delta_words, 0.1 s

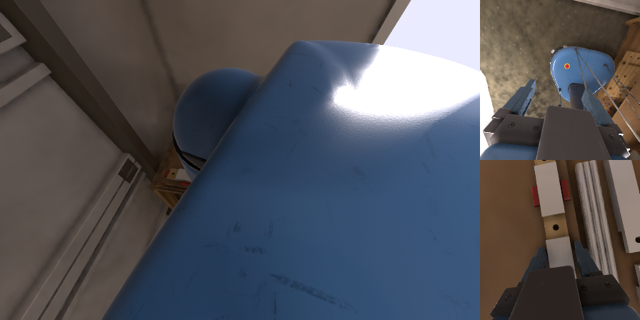R -85 712 601, -49 87 10, 16 -2 99, 57. L -181 757 -262, 0 100 0, 17 0 98, 94. Base. Head -80 56. Camera 1562, 0 83 56, 100 0 0

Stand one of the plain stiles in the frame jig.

R up 12 tipaway 0 B500500500 E501500
